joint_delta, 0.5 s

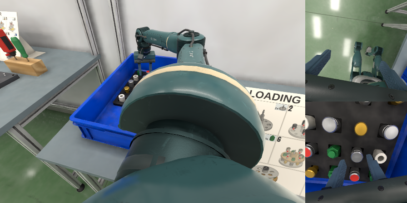R joints 56 89 -62 55 -88 84 -147, 310 -728 76, 0 -2 -100, 93 38 -1, 46. L joints 157 43 -121 99 138 -103 48, 353 221 407, 0 0 -100, 0 -100 0, 110. Torso joints 320. Base. Head -72 42. Camera 55 -80 475, 23 -71 -67, -95 -31 0

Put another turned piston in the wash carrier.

R490490495484510491492500 L500499500500500500500500 B500500500 E501500
